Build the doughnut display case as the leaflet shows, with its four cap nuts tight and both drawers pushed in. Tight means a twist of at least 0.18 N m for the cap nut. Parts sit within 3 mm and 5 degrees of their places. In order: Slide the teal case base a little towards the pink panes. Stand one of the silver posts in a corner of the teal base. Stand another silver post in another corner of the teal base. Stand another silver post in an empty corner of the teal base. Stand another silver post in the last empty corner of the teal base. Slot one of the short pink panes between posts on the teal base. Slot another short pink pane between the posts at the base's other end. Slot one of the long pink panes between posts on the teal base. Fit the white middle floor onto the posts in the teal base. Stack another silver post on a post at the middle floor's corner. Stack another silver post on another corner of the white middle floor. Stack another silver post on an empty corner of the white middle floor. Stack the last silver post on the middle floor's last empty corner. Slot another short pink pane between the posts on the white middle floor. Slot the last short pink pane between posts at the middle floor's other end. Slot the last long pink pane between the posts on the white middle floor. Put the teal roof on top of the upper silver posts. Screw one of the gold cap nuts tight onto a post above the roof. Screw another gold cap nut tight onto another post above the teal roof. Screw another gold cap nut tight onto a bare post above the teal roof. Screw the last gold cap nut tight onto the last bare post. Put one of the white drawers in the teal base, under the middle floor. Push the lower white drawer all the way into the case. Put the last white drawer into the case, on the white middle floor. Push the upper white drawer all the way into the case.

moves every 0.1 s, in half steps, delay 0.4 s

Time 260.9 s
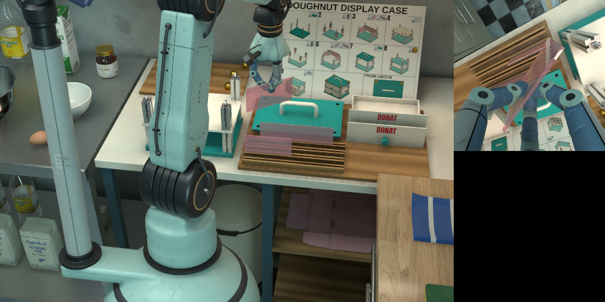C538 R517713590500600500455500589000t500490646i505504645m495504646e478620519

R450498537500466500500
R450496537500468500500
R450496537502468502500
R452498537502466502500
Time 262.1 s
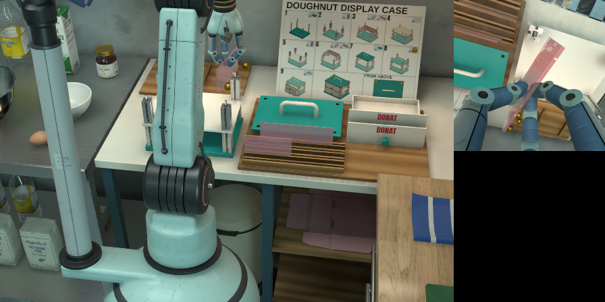C538 R487709613500600499408500539000t500490646i505504645m495504646e473624531

R429508519500490500500
R429508517500490500500
R427508517500492502500
R429508517500492502500
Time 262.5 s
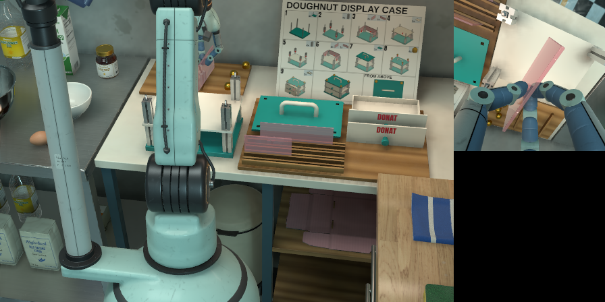C538 R472711617500600500405500530000t500490646i505504645m495504646e469625534

R435506514500492502500
R443506512500492500500
R457504511502494500500
R470504508502496502500
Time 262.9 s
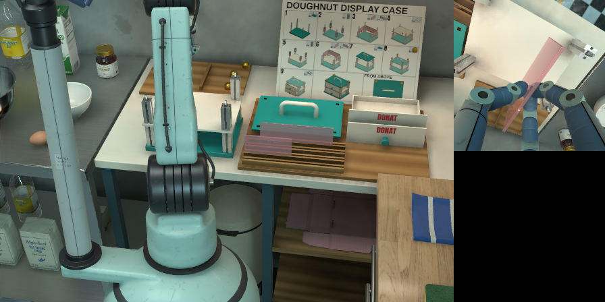C538 R456713621500600500403500524000t500490646i505504645m495504646e465628539

R486502503500498502500
hold
hold
hold
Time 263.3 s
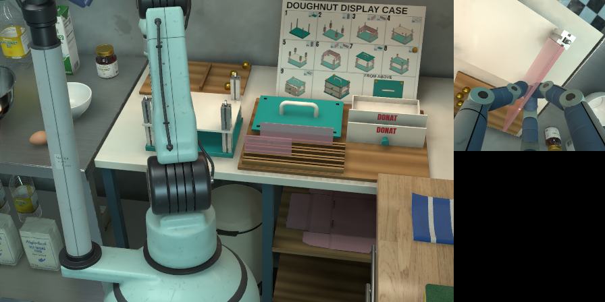C538 R445714624500600500402500519000t500490646i505504645m495504646e461630541

R496502502
R490508503500500498500
R482514505
R478518505498500498500
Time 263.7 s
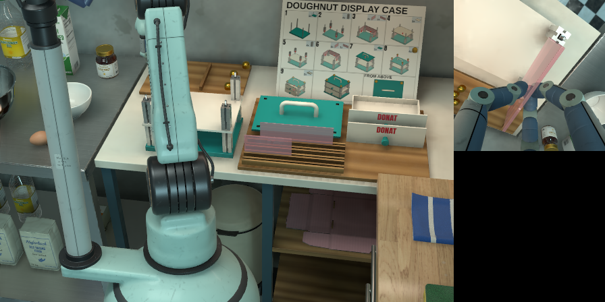C538 R444715624500600500402500518000t500490646i505504645m495504646e461630542

R480514503498500498500
R486508503500500498500
hold
hold
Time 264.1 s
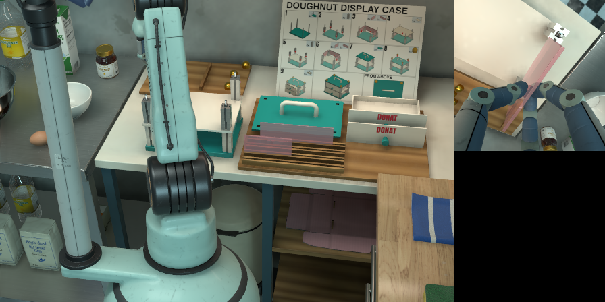C538 R441717625501600499402501518000t500490646i505504645m495504646e459631544

R500500500
hold
hold
R500500498
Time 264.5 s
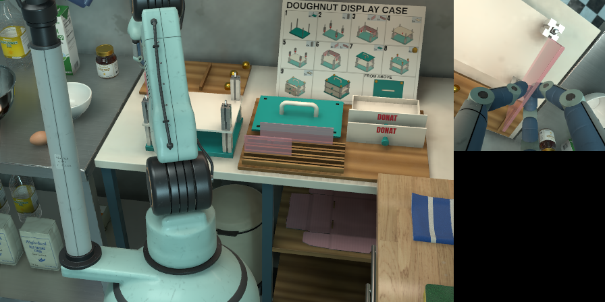C538 R439718625502600499402502518000t500490646i505504645m495504646e459632545

R500500496
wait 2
R500502500
R500504500
R500506500
R500506500
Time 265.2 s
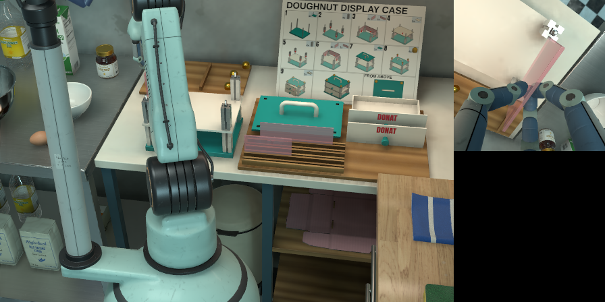C538 R439718625502600499402502518000t500490646i505504645m495504646e459632544

R500506500
hold
R500504500
R500504500
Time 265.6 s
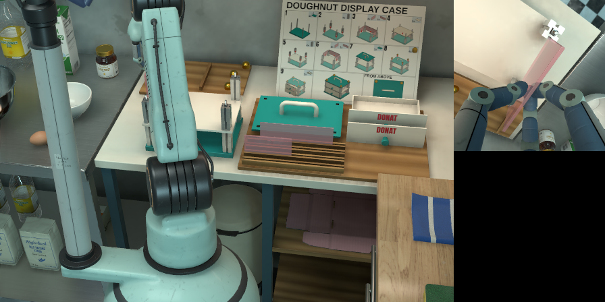C538 R439719625502600499402502518000t500490646i505504645m495504646e458632544

R500506500
R500506500
R500504500
R500504500
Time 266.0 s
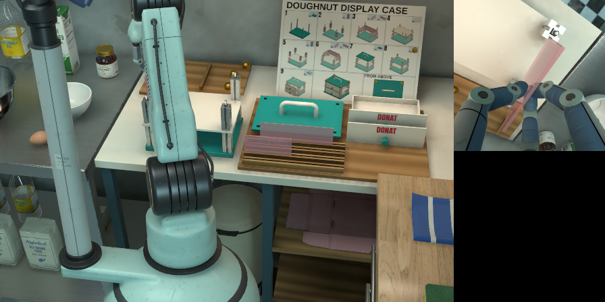C538 R439720625502600499402502518000t500490646i505504645m495504646e458632545

hold
hold
hold
R500504500
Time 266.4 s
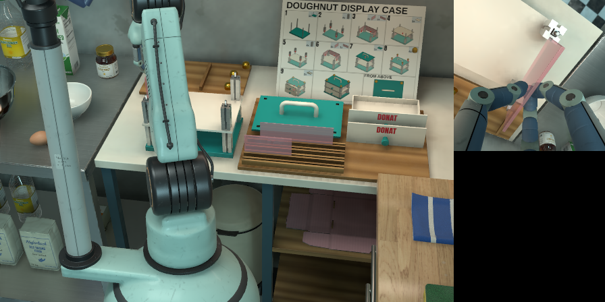C538 R439722625502600499402502518000t500490646i505504645m495504646e458632545

R500512500
R502520500
R502526500
R500528500
R500528500
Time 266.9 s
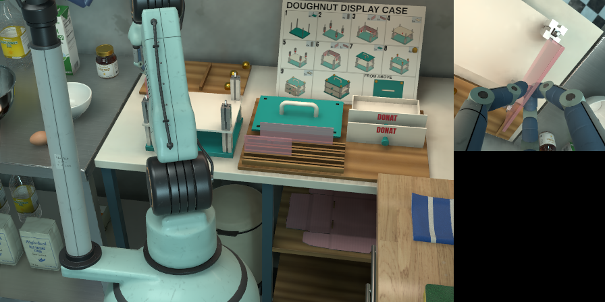C538 R439723625502600499402502518000t500490646i505504645m495504646e458633545

R500528500
R500528500
R500526500
R500520500
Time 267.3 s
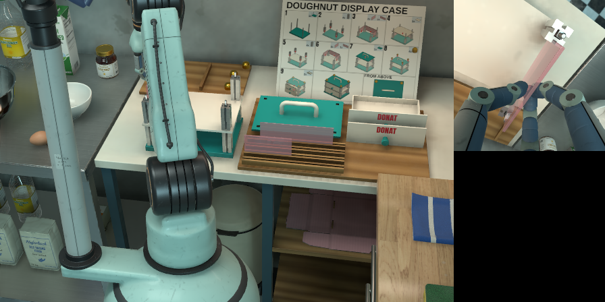C538 R439729625502600499402502518000t500490646i505504645m495504646e458634547

R500516500
R500512500
hold
hold
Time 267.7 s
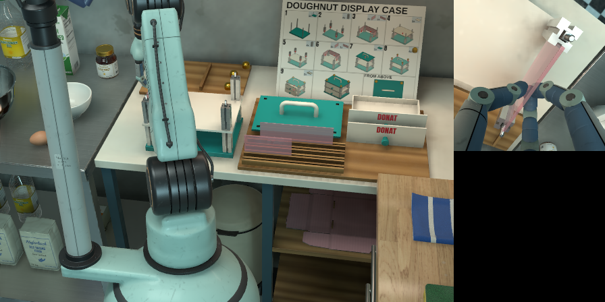C538 R439734625502600499402502518000t500490646i505504645m495504646e458635549

hold
R500502500
R500504500
R500504500
R500504500
R500504500
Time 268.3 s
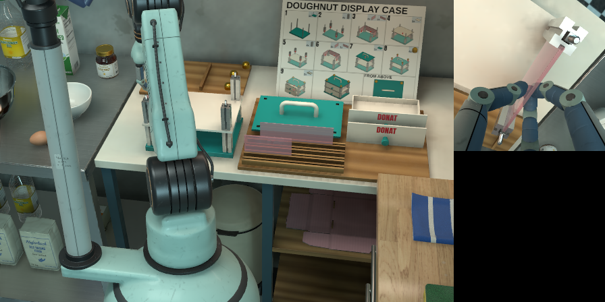C538 R439736625502600499402502518000t500490646i505504645m495504646e458636549

R500504500
R500504500
R500506500
hold
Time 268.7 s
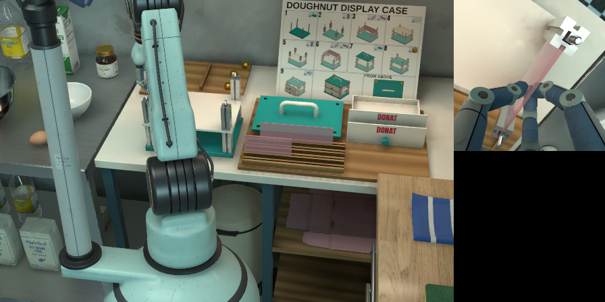C538 R439737625502600499402502518000t500490646i505504645m495504646e457636550

R500500500
hold
hold
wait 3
Rt500519489i478486483m522486482
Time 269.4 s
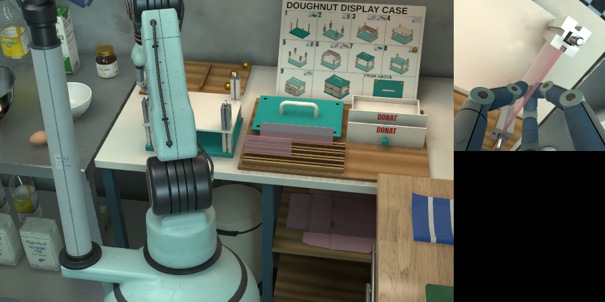C538 R439737625502600499402502518000t500490646i505504645m495504646e457636550

Rt500507497i492495495m508495495
Rt500499500i501500500m499500500
Rt500497500i503502500m498501500
Rt500496500i504502500m496502500
Rt500490500i509504501m490505500
Rt500490500i509504501m489505500
Rt500496500
hold
Ri502501500
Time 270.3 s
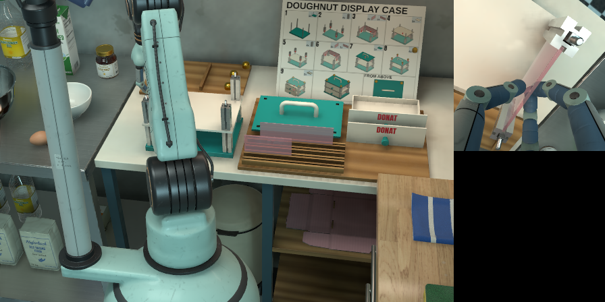C538 R439737625502600499402502518011t500484646i510507646m490507646e457636550

hold
hold
R500482500
R500460500
R502442498
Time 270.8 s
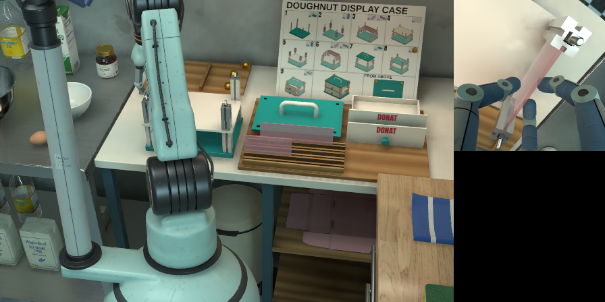C538 R439737625502600499402502518025t500479646i517510646m482511646e457636550

R508436495498502500500
R525446490500512500500
R543468487500524500500
R557484482500532500500
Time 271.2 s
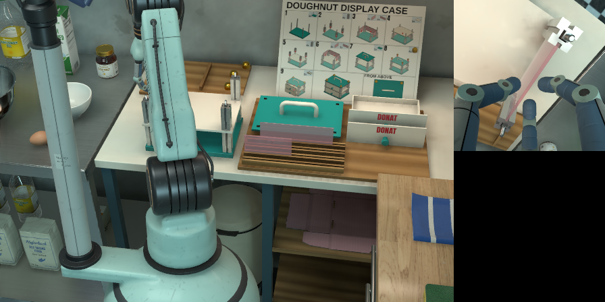C538 R439730624502600499402502518025t500479646i518510646m482511646e458634547

R563494480500534500500
R567498478500536500500
R567498478500536500500
R567498480500534500500
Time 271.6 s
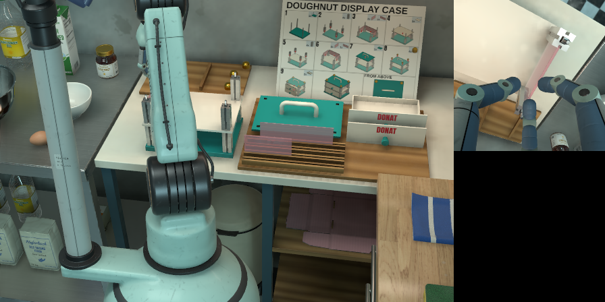C538 R447722622501600499405502533025t500479646i518510646m482511646e462630542

R567498480500534500500
R569498477500536500500
R567498478500536500500
R567500478500534498500
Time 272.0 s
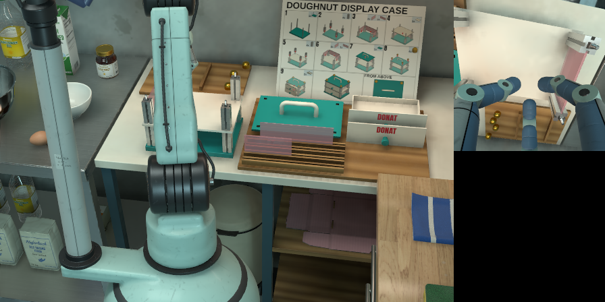C538 R462721617500600499417501556025t500479646i518510646m482511646e467627537

R567500480500534498500
R567500478500536500500
R567498478500534500500
R567496478500534500500
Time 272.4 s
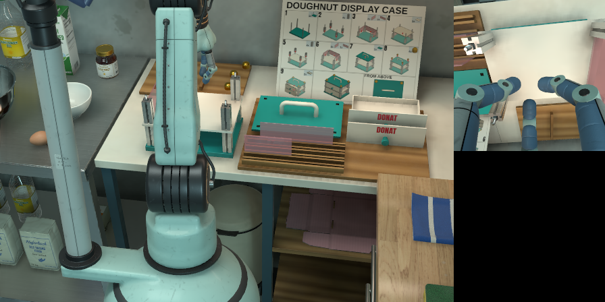C538 R476721612500600499435500576025t500479646i518510646m482511646e471625533

R565498478500534500500
R563508476500534498500
R558518472500536498500
R552532469500536500500
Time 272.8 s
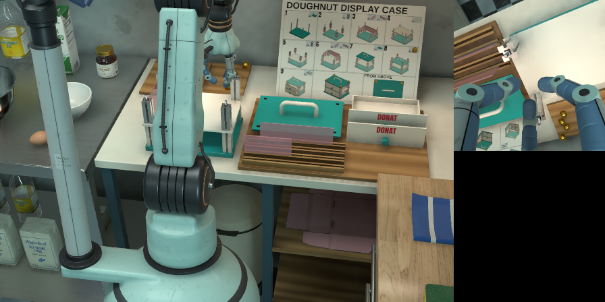C538 R491721607499600500457500590025t500479646i518510646m482511646e475623530

R546546463500534500500
R543556459500534498500
R543558457500534498500
R541558459500534500500
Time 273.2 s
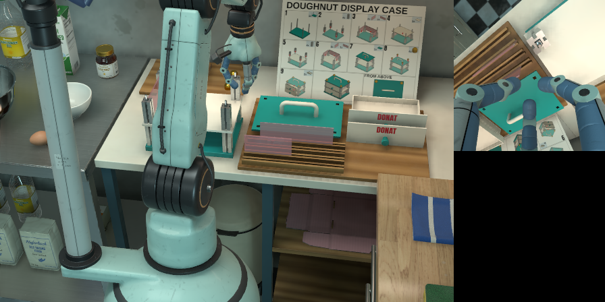C538 R504724601499600500483500598025t500479646i518510646m482511646e478623528

R536560466500532500500
R524560476500522498500
R513558487
R506548496
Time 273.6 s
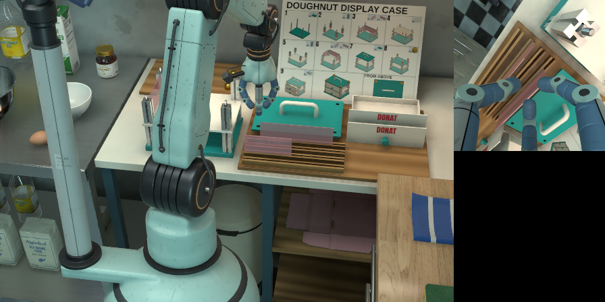C538 R513737592499600500508500600025t500479646i518510646m482511646e482624529

R500534500500500500500
R498522500
R500516500
R500518498
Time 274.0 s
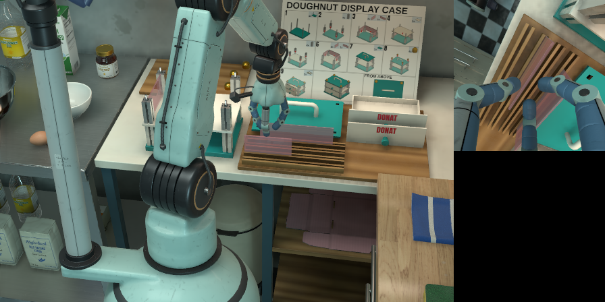C538 R517749589500600500518500598025t500479646i518510646m482511646e486627534

R500522498
R500518500
R500510502
R500504500
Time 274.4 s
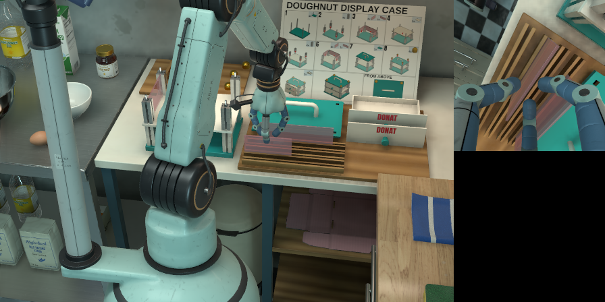C538 R517754589499600500518500598025t500479646i518510646m482511646e487629536

hold
hold
Rt500504500i496498500m504498500
hold
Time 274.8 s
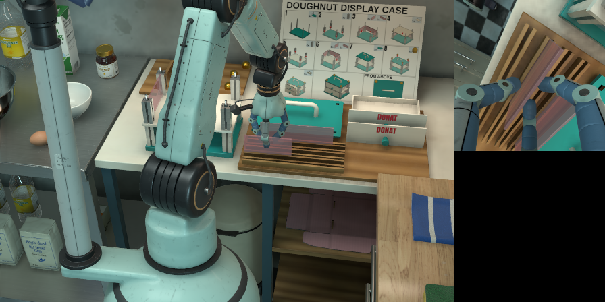C538 R517756589499600500518500598025t500479646i518510646m482511646e488630538

Rt500504500i496498500m504498500
Rt500504500i496497500m504497500
Rt500504500i496497500m504497500
Rt500504500i496497500m504497500
Rt500504500i496498500m504498500
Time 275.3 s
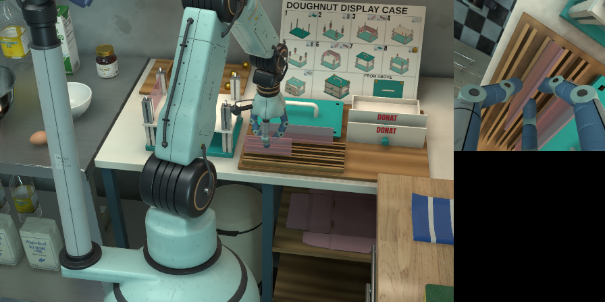C538 R517756589500600500518500598018t500483646i515509646m485509646e488630537

Rt500505500i496498500m504498500
Rt500499500i495497500m502499500
Ri495496500m500500499
Rt500503499i498498499m502498499
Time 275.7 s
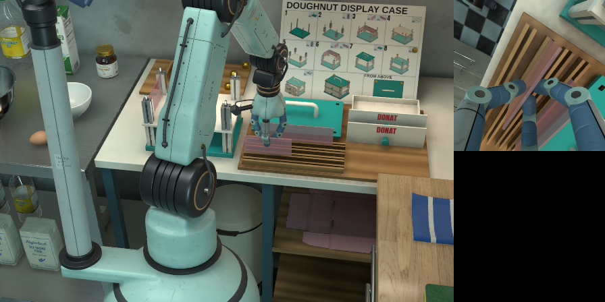C538 R517756589500600500518500598009t500487647i511506647m489506647e488630537

Rt500514494i487492490m514492492
Rt500523488i477486480m524486482
Rt500527482i470482472m529482474
Ri472482473
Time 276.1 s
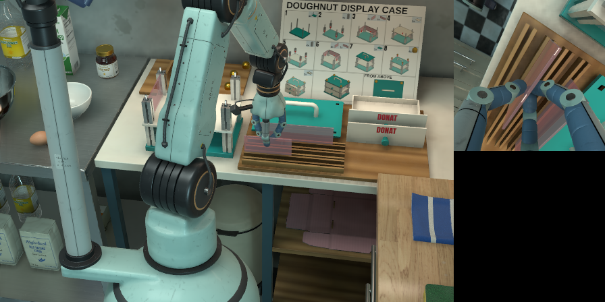C538 R517756589500600500518500598005t500486647i507505648m491506646e488630537

R500498502t500525483
R500484502
R500468500i472482474
R500448500
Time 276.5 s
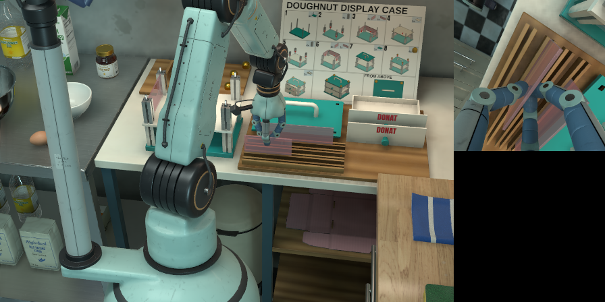C538 R517756589500600500518500598000t500491646i505505646m494505645e488630538

R502436500500498500500
R500436502500490500500
R500442506498482500500
R501450508498476500500
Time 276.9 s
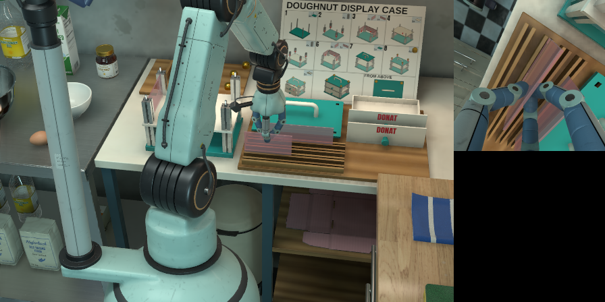C538 R517752589500600500518500598000t500491646i505505646m495505645e486627534

R503458508500470500500
R503462508500468500500
R503462510500468500500
R503460510500468500500
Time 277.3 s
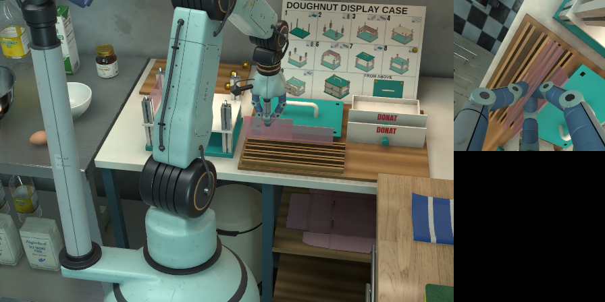C538 R517738590500600500509500600000t500491646i505505646m495505645e483624528

R503460508500466500500
R502460506500466500500
R505460508500468500500
R505460508498468500500
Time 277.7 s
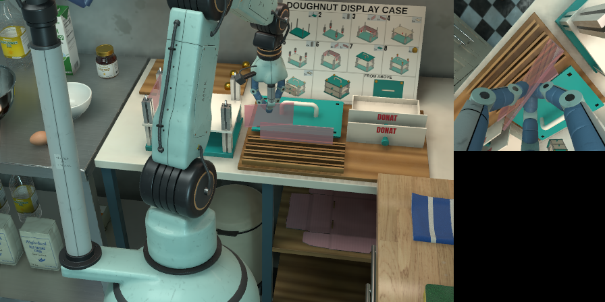C538 R517730592500600500485500599000t500491646i505505646m495505645e481622526

R503462508500468500500
R497468512500468500500
R491476515500468500500
R483486519500468500500
